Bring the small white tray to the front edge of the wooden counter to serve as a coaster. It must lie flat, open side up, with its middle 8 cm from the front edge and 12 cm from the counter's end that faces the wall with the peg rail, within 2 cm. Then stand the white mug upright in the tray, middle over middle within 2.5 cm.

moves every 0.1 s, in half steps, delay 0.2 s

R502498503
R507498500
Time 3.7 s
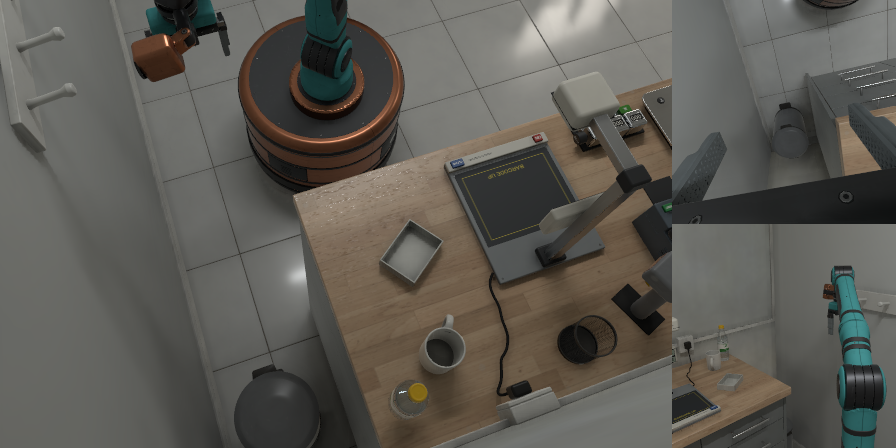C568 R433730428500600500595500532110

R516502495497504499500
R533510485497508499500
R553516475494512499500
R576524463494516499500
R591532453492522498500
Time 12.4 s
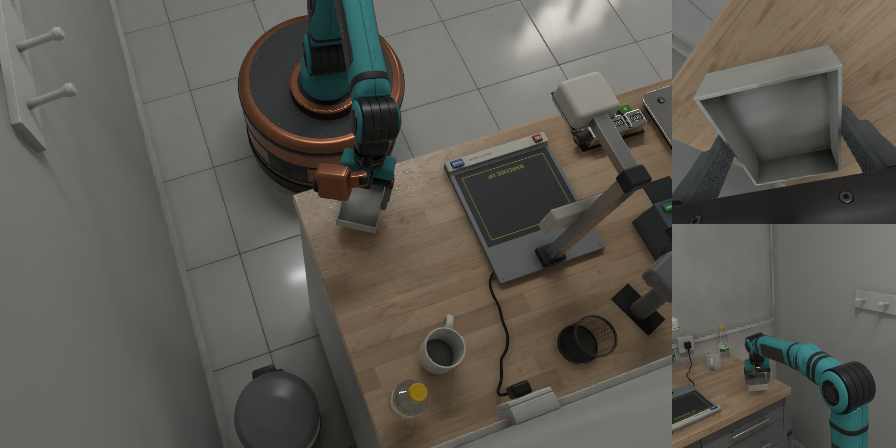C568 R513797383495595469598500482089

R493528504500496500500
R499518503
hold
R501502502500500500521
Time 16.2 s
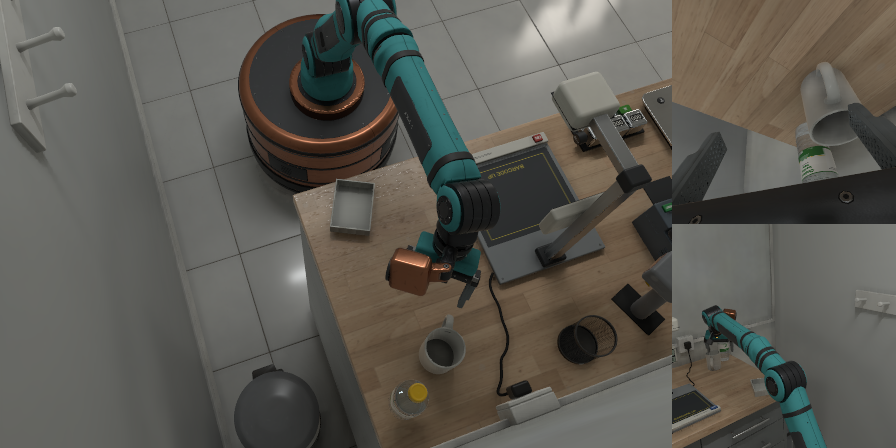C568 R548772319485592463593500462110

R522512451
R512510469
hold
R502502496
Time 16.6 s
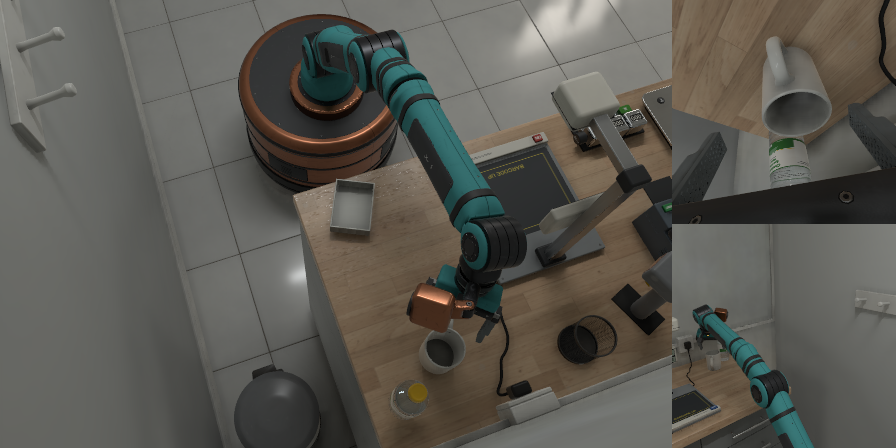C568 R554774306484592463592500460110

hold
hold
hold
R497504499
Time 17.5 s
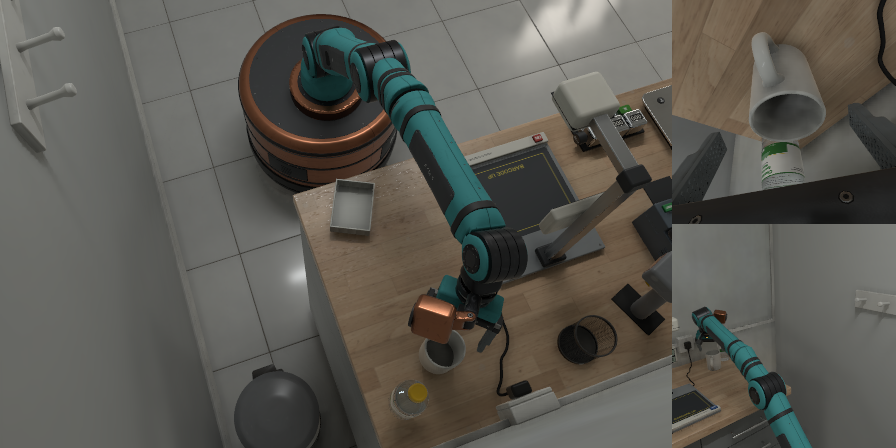C568 R554779303484591463592500460110

R495536489
R496532490
R498524492
R497518495
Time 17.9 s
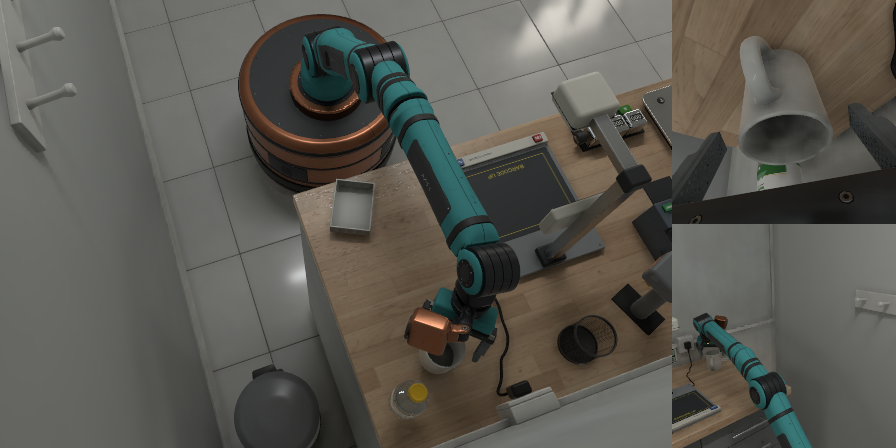C568 R553788300484592463592500460110

R499508498
R498502501
hold
R499498503498500501460
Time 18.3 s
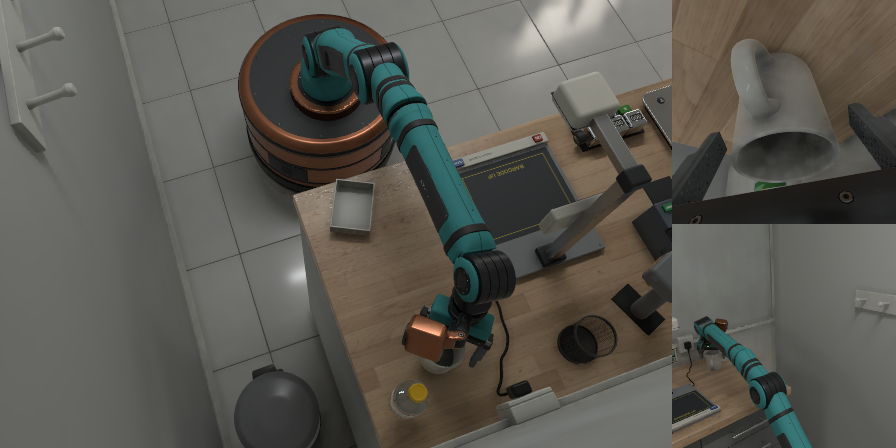C568 R553791299484591463592500460110

R499496503498500501460
R499496503500500500460
R499496503500500500481
hold
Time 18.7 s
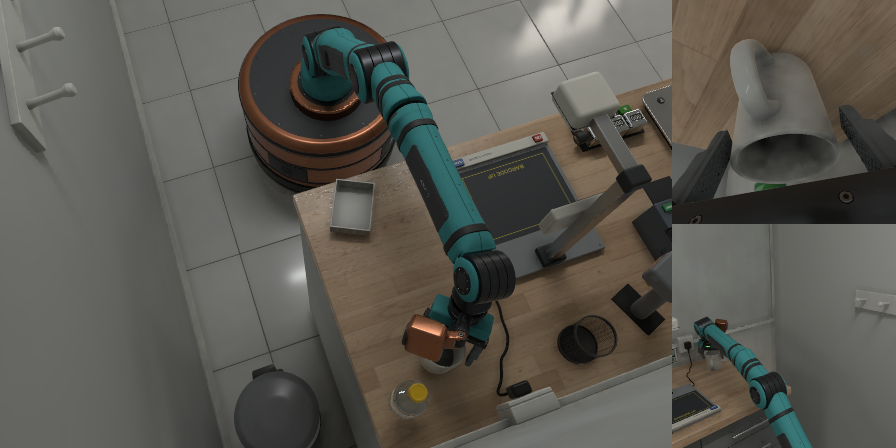C568 R553791299483591462592500460079

hold
R499494503
R500488504
R497476507
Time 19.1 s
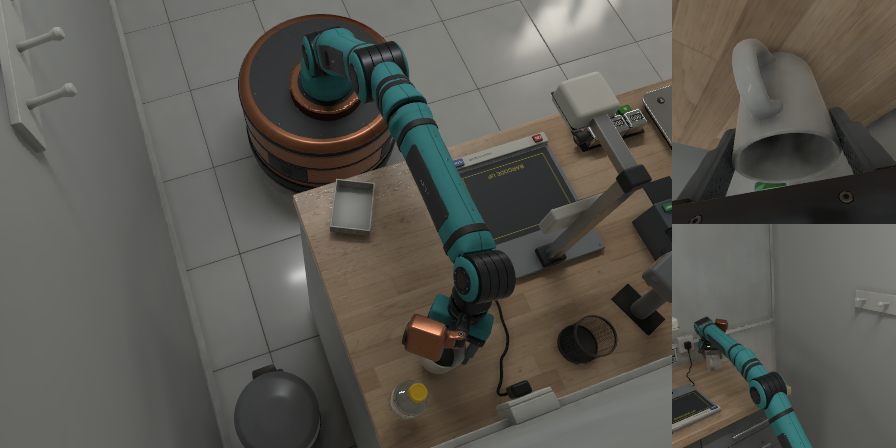C568 R553791299484591463592500460079

R496460512
R494448513
R495442515
R496450512
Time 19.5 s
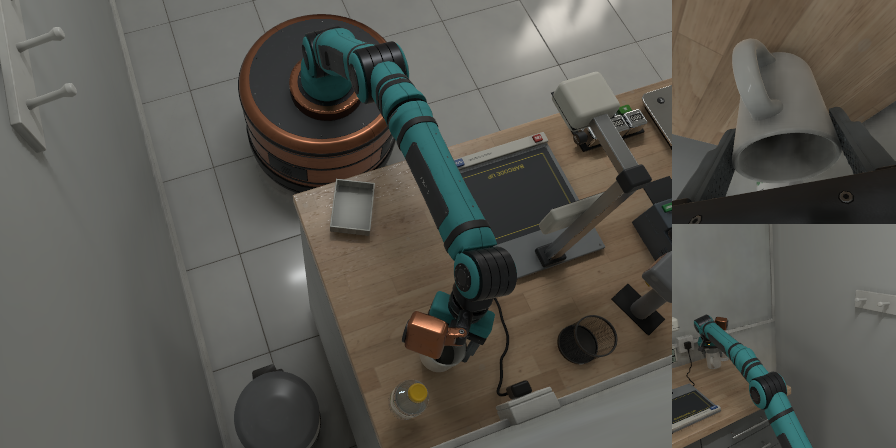C568 R552786300484591463592500460079

R496462509
R497478507
hold
R499494503
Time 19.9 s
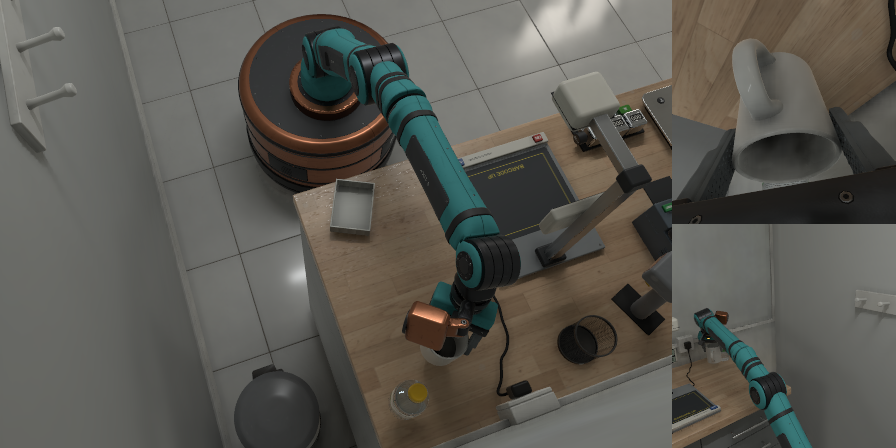C568 R552779302484591463592500460079

hold
hold
hold
R494494513
R487494525500498500500
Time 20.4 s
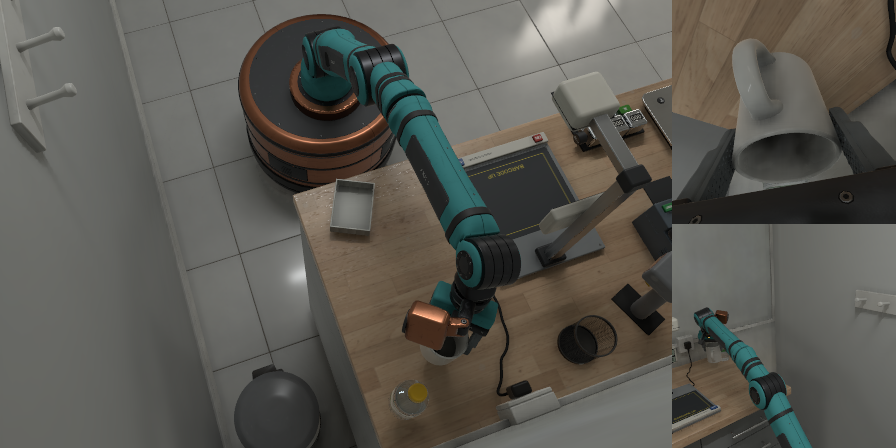C568 R552779302483591463592500460079

R476490548499496498500
R466488568499492498500
R455486591500490500500
R447486605500490500500
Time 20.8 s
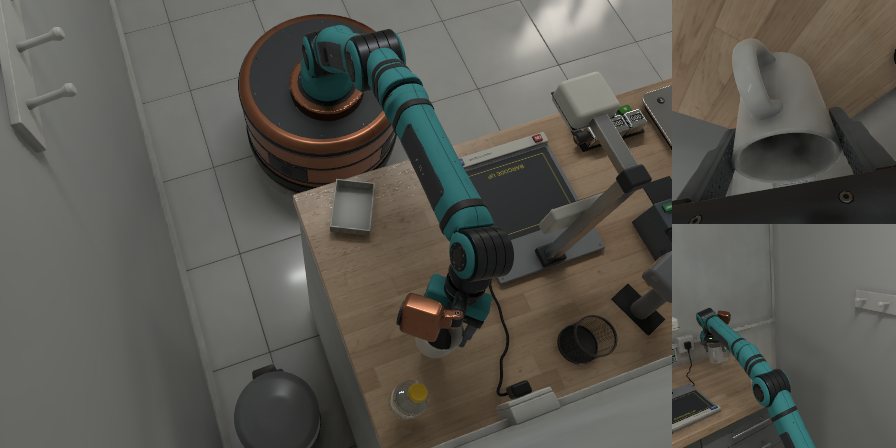C568 R548778308485591462593500462079

R443488613500490500500
R440486617500488500500
R440486617500488500500
R440486617500488500500
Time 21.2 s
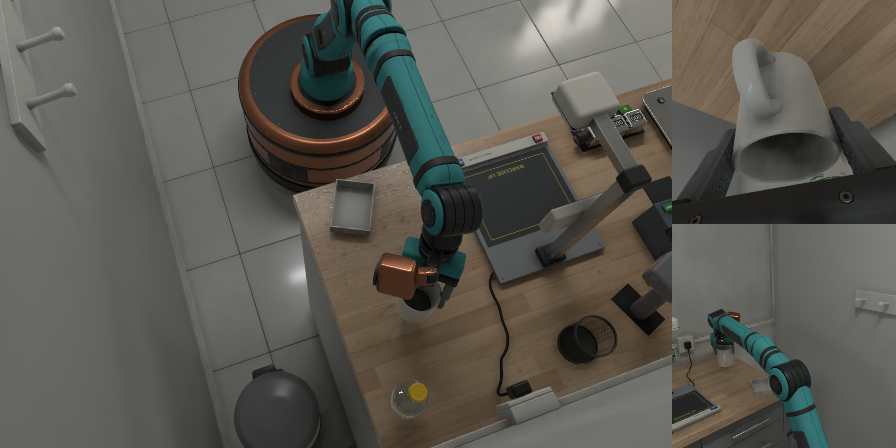C568 R537777328488591461595500469079

R441488614500488500500
R441488614501488502500
R441488614503490501500
R442488616503490501500
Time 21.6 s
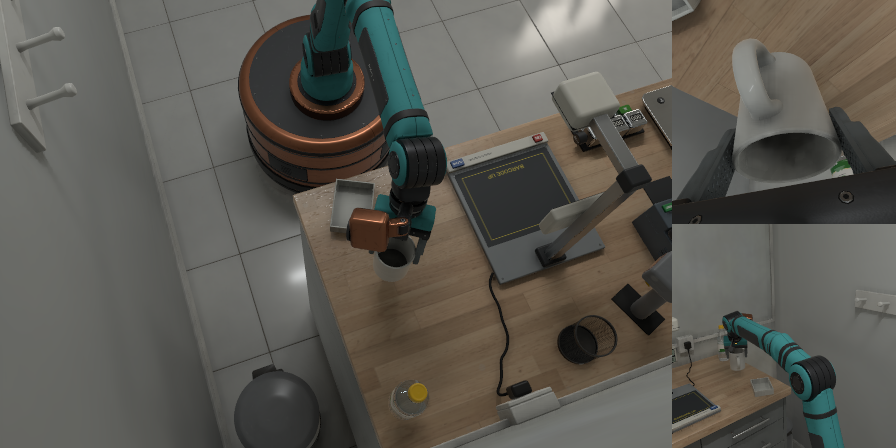C568 R526775349491591460597500477079

R442494616500488500500
R443500613500488500500
R451514596500490500500
R461526574501494502500
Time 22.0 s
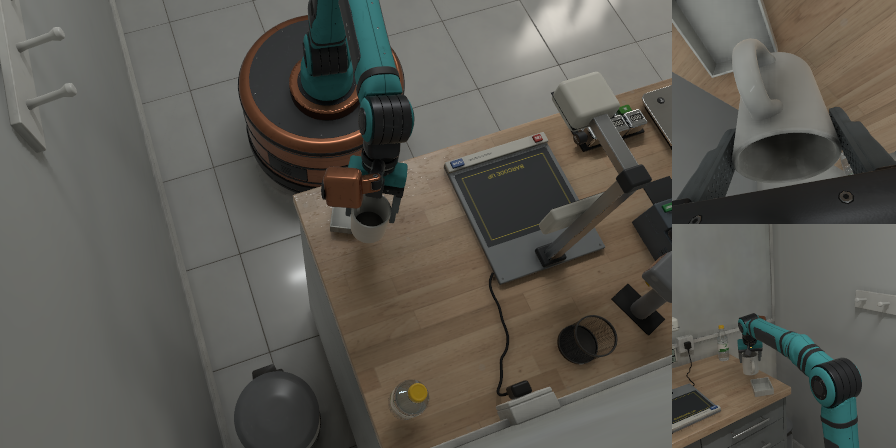C568 R515775370494591459599500484079

R480532543501496502500
R491528520
R499514506
hold
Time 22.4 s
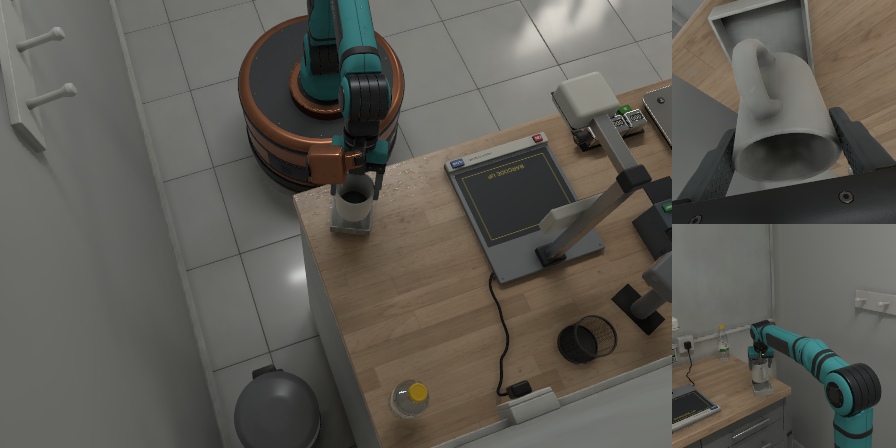C568 R510780380495591459599500488079

hold
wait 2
R499498503
R499500503
R499504503
